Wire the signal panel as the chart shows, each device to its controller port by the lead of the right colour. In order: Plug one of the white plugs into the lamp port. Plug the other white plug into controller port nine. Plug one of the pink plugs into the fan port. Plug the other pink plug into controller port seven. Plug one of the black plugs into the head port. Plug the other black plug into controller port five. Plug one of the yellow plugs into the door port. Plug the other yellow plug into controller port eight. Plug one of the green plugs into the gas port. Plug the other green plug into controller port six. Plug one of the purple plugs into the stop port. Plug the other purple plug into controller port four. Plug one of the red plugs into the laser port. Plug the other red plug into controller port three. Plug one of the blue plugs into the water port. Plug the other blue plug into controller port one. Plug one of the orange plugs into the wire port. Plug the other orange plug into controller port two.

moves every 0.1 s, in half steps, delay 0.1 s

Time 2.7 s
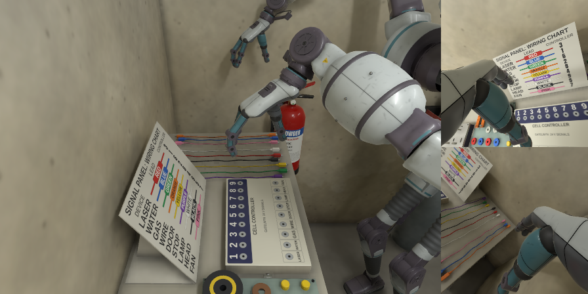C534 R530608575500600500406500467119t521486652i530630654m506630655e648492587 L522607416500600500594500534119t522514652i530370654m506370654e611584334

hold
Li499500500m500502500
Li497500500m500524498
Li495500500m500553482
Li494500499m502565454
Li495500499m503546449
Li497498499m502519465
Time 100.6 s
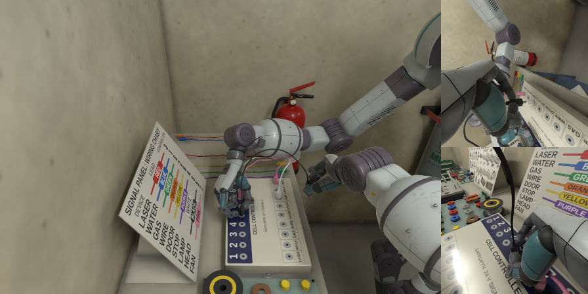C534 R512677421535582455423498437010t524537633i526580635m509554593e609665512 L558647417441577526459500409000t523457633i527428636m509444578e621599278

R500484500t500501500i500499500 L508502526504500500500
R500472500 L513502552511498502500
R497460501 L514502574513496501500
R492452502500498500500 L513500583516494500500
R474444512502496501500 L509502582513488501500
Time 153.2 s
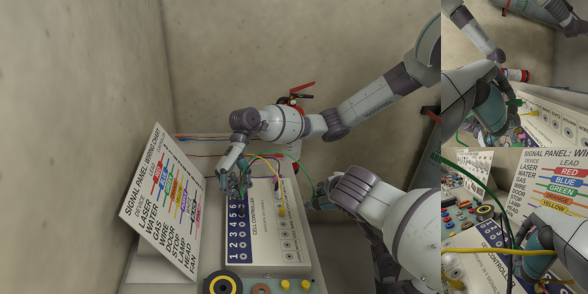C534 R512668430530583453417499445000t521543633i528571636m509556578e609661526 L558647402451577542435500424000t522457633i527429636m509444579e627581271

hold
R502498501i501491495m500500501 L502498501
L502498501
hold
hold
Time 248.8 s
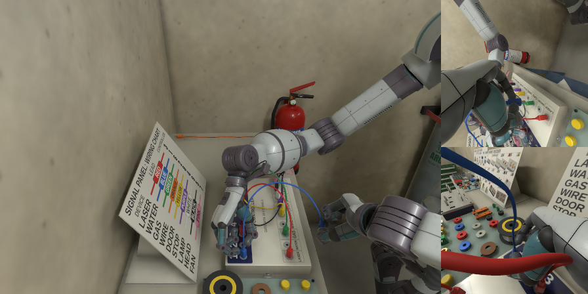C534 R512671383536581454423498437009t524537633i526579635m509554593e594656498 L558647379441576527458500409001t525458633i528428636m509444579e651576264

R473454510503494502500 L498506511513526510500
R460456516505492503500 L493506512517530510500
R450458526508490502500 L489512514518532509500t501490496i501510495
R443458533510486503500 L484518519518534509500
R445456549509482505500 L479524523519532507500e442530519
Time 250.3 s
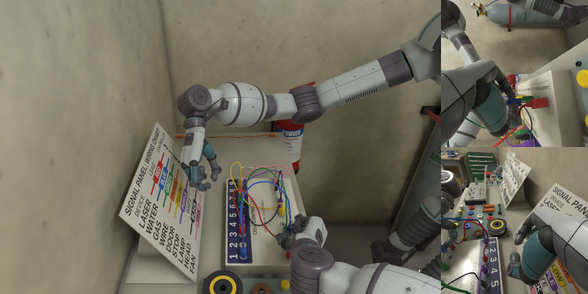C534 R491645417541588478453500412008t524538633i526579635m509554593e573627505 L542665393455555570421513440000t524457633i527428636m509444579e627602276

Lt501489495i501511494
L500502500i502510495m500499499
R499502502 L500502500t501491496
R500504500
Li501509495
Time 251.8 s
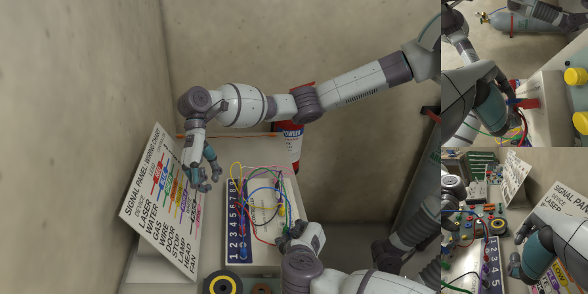C534 R491645417541588478453500412008t524538633i526579635m509554593e573627506 L542669393465555576417519448001t524457633i527428636m509444579e624608280

L500516500t502484492i503515491e498524511
L502514501500500500500t502482491i503517490e506520506
L500510500t502481490i502519489e507516504
L499508497e507514504
L499508495e507516504
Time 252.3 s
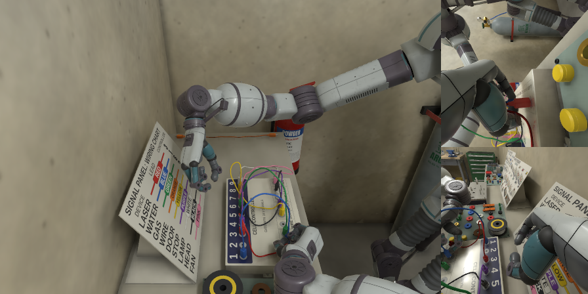C534 R491645417541588478453500412008t524538633i526579635m509554593e573627505 L542672393466555577416519449000t524457634i528429636m509444579e624613281

L499506497t503480490e507516504
L500506500e505516503
L500506500e505516503
L500506500e507516504
hold
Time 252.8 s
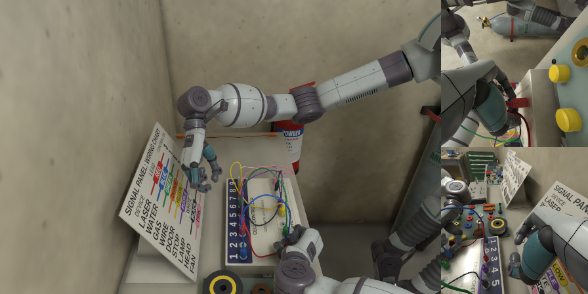C534 R491645417541588478453500412008t524538633i526579635m509554593e573627505 L542673393466555577416519449000t524457634i528428636m509444579e626617282

hold
hold
hold
L500508500
L499512502
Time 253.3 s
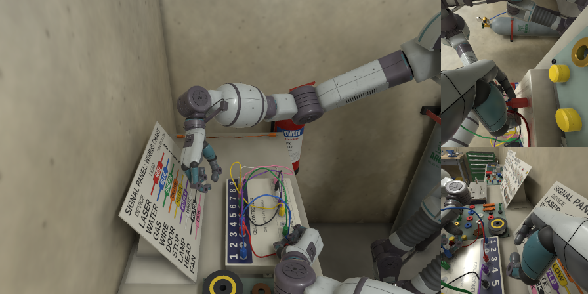C534 R491645417541588478453500412008t524538633i526579635m509554593e573627505 L542673393466555577416519449000t523457634i528428636m509444579e626617282

L499514502
L499516502
L499516502
L499518502
L501518503
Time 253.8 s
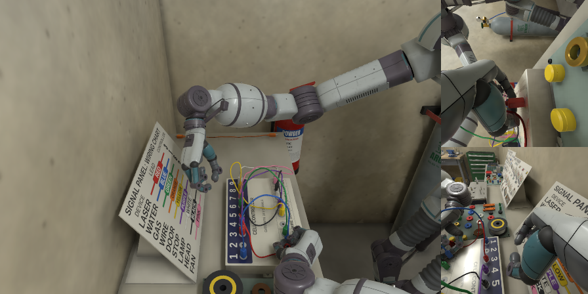C534 R491645417541588478453500412008t524538633i526579635m509554593e573627505 L542675393466555576416519449000t521456633i528428637m509444579e626618283

L501518503e503518507
L499514502
hold
L498512503
hold
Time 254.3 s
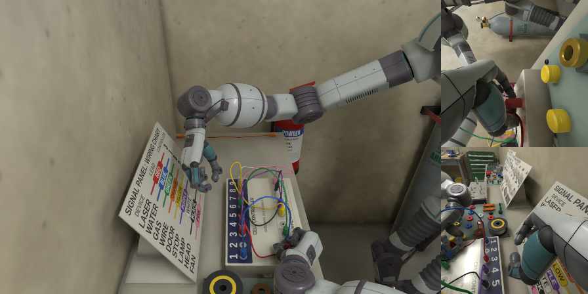C534 R491645417541588478453500412008t524538633i526579635m509554593e573627505 L542676393466555576416519449000t520456633i528428637m509444579e626620283

Lt506482491
L499508502t506487494i502514492m500500503
L499504502t504498498i500503496m500500507
L499502502500500500500t504505500i499495498m500503510
L499500502t504506501i499493499m500501510
L500498500t503506501i498494500m500500507
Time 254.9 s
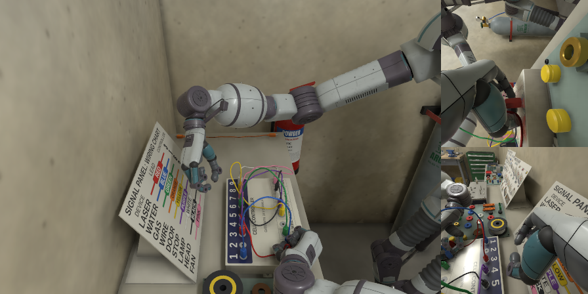C534 R491645417541588478453500412008t524538633i526579635m509554593e573627506 L542676393466555576416519449004t523459632i527424635m509447589e626620283

hold
Lt502503501i499500500
Lt501502501i500501500
R501502503 L500498500
R499498521501500503500 L500474500
R499494541501500505500 L504446500m499500501
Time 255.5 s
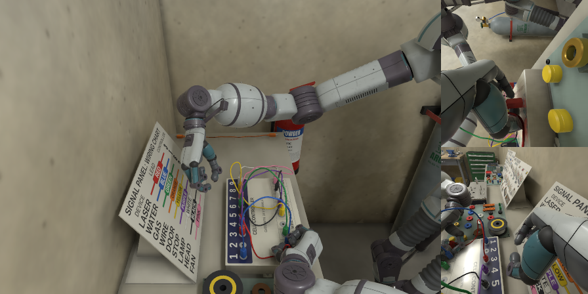C534 R491645417541588478453500412008t524538633i526579635m509554593e573627506 L542675393466555576416519449010t525464634i526422635m509446593e627620283

R500490563502500508500 L519430500495500501500t500499500
R500490574504498509500 L541430497488500504500t499498499e523442465
R497488575504498509500 L561440495477500507500e533428457
R496486570504498509500 L572450492469500509500e537424457
R494488564504498509500 L575464491464498509500e535432465
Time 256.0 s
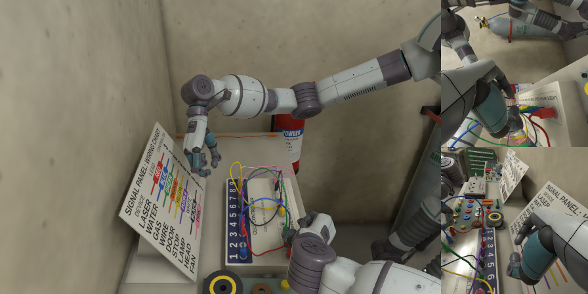C534 R490642432535592480453499412008t524538633i526579635m509554593e575627516 L549660392464561571416511447008t524463633i526422635m508446593e631608276

R493486563504498509500 L565468492463496503500e524442475
R490482571504498512500 L549470504464492497500
R490480575505496515500 L534474518466488491500
R488482574505496515500 L523478539469482486500
R486478566505496515500 L514478558474476485500
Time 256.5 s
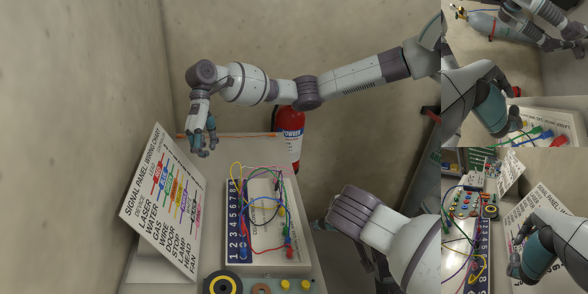C534 R488638450525596484455497411008t524538633i526579635m509554593e578625527 L565652391459579546419492442008t524462633i526422635m508446593e635595271

R485478556505496515500 L512482573477472484500
R486480550505498515500 L512484582479470485500
R489482542505498515500 L510486588480470483500e400528561
R488482539505498515500 L510486592481470484500e394526572
R488480535503496514500e505486526 L509488598484468484500e392526582
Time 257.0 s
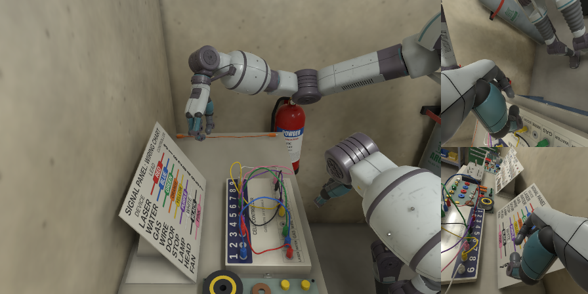C534 R484633466511599489459495409008t524538633i526579635m509554593e581622537 L568648411464592515436488424008t524462633i526422635m508446593e609603286

R487480534503496514500 L508490600485468482500
R485476533504496516500 L506490604487468483500
R484478530504496516500 L507492605488468481500
R483478532503496518500 L505492605489468479500
R480474533503496518500 L503494604490470478500
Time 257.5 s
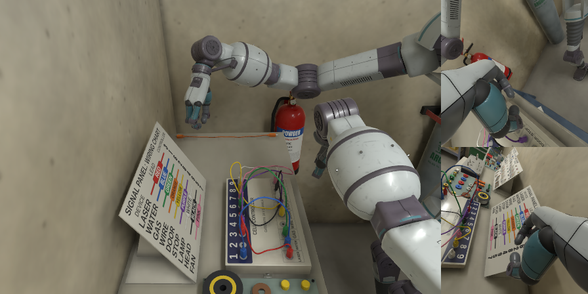C534 R480628474499600493462493408008t524538633i526579635m509554593e581619542 L570646434476597496455485412008t524462633i526422635m508446593e588608307

R479474532502496520500 L502496606492470479500e433508609
R476472532502494520500 L502498606493470477500
R474470531503494523500 L499500602494472475500
R473468530503494523500 L495506597496474472500
R472468527502494524500 L486518590499476471500
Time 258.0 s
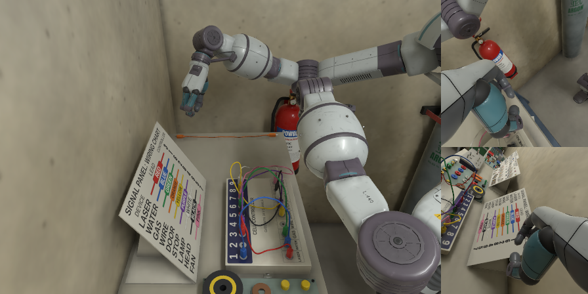C534 R472620483479598495469488406008t524538633i526579635m509554593e582616546 L572645463503598483479484404008t524462633i526422635m508446593e569613341

R468466525502494524500 L476532583503476472500
R469468521502494524500 L465544582506476471500
R468466518502494524500 L459552580509478470500
R469468516500494523500 L454558580510480471500
R469468516499494525500 L453564579512480472500e515550560
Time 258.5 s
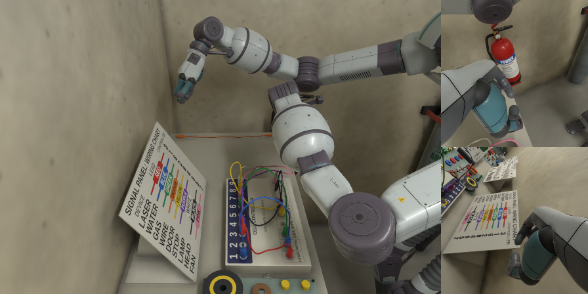C534 R464612488462592494477484404008t524538633i526579635m509554593e582614547 L566653483530594487494489401008t524462633i526422635m508446593e568621357

R468466514499494525500 L450566580513482475500e515546565
R469468509499494525500 L449564581512484477500e517542573
R477478503499496518500 L452562583511488478500e517538585
R490490501 L455556587510490483500e513528594
R497498501 L461552593508494486500e512514605
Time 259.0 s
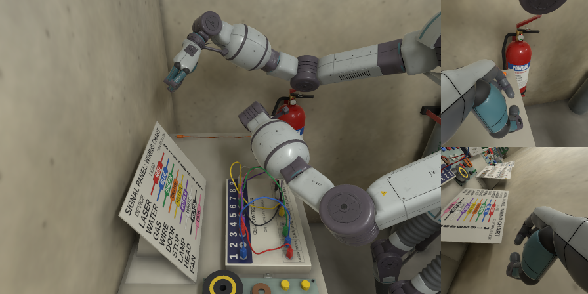C534 R456603491444582491486479403008t524538633i526579635m509554593e581613546 L554670507555583502507497400008t524462633i526422635m508446593e572633382

L466544599504496489500e502488613
L472536605502498492500e490456618
L474534606503498495500e487438623
L476528602502498497500e497432629
L476524598e516438638
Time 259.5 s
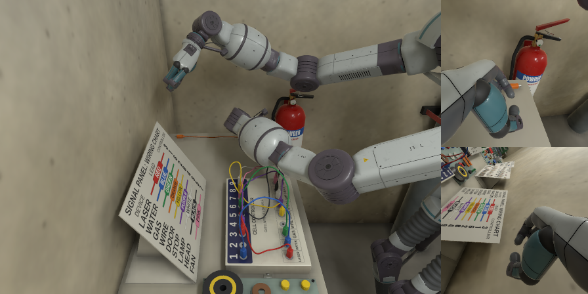C534 R455603491444582491486479403008t524538633i526579635m509554593e581613546 L548679531564577505509499400008t524462633i526422635m508446593e571626408

L484514565e520462598
L492506528e510486538
Le498500499
hold
L497500498502500501500
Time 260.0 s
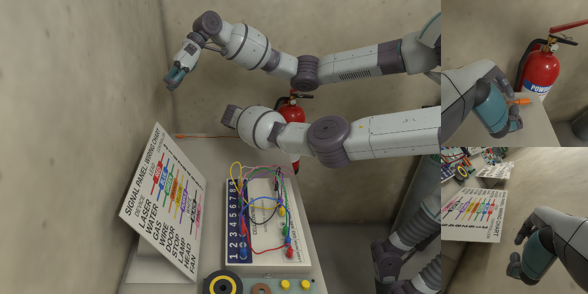C534 R456603492444582491486479403008t524538633i526579635m509554593e582613546 L545682546564576506509499400008t524462633i526422635m508446593e575617429

hold
R501500505
hold
R500498500
L499500497
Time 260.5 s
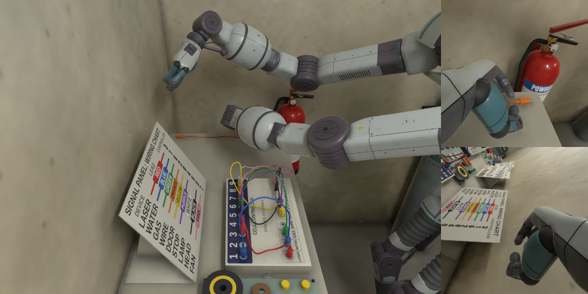C534 R456603492444582491486479403008t524538633i526579635m509554593e582613546 L545682546564577506509500400008t524462633i526422635m508446593e575618429

hold
hold
L510502511
L519502519499500502500
L526504523
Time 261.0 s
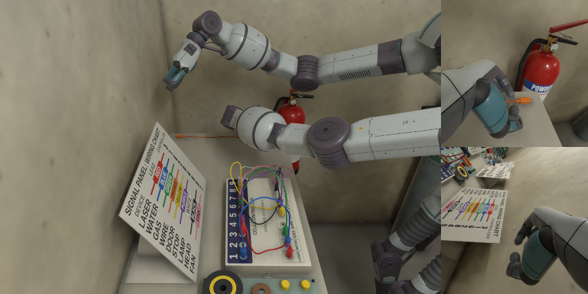C534 R455603491444582491486479403008t524538633i526579635m509554593e582613546 L546682546564577506509500400008t524462633i526422635m508446593e575618429

L525508520
L523512516
R500500500 L521516512501502503500
L516518508
L514520504
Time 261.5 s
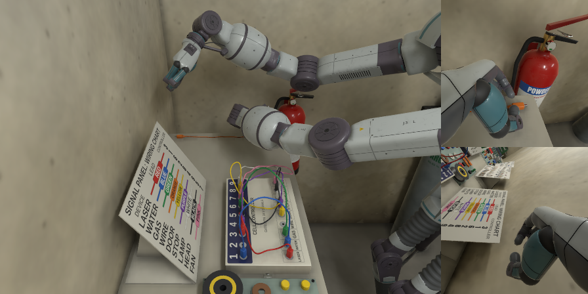C534 R455603491444582491486479403008t524538633i526579635m509554593e582613546 L552685551563578505508500400008t524462633i526422635m508446593e577620430

L507522500
L503520499
L501514498
hold
Lm501500500
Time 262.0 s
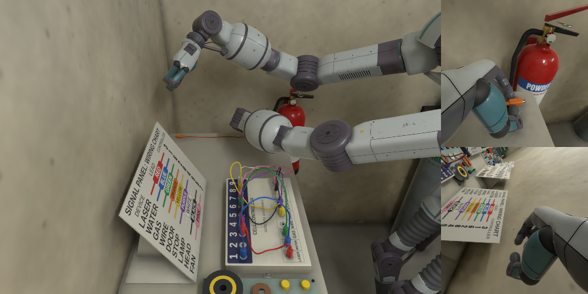C534 R455602491444582491486479403008t524538633i526579635m509554593e582613546 L553689551563578505508500400008t524462633i526422635m508446593e578622431

hold
Lt499500501m500500499
Li500501500
L500500500500498500500t500496501i501505501
hold
